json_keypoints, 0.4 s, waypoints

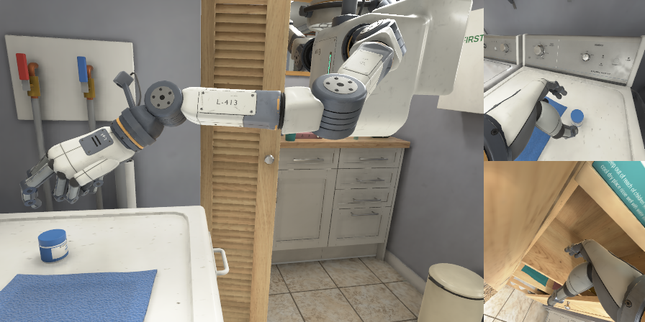R 441 -324 1278, 0 0 -100, 100 0 0, 96, tips 15 -12 123, 21 106 124, 4 106 125, -13 107 122, -28 104 102. L 661 290 1069, 41 -37 -83, -76 -64 -9, 71, tips 15 -4 124, 24 -90 125, 6 -90 125, -10 -40 66, -21 -39 59. Camera 471 789 1256, -19 -95 -26, -98 19 4
{"right": {"points": [441.1, -324.0, 1397.5, 383.1, -323.9, 1277.5, 499.1, -323.8, 1277.5], "thumb": [14.9, -12.0, 123.1], "index": [21.1, 105.6, 124.3], "middle": [3.9, 106.3, 125.3], "ring": [-12.6, 106.7, 121.6], "little": [-28.2, 104.3, 102.2]}, "left": {"points": [611.7, 334.0, 1169.1, 626.6, 260.8, 1064.7, 695.4, 319.1, 1073.1], "thumb": [15.1, -4.2, 124.3], "index": [23.7, -89.6, 125.4], "middle": [5.8, -90.0, 125.4], "ring": [-10.2, -40.4, 65.8], "little": [-21.3, -39.4, 59.4]}}

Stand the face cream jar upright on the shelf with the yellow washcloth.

{"right": {"points": [441.0, -324.0, 1397.5, 383.0, -324.0, 1277.5, 499.0, -323.9, 1277.6]}, "left": {"points": [615.9, 335.3, 1157.7, 635.1, 261.1, 1055.0, 701.9, 321.1, 1063.7], "thumb": [15.2, -4.0, 124.3], "index": [23.7, -89.5, 126.1], "middle": [5.8, -89.9, 125.3], "ring": [-10.2, -40.5, 65.8], "little": [-20.9, -39.4, 59.2]}}
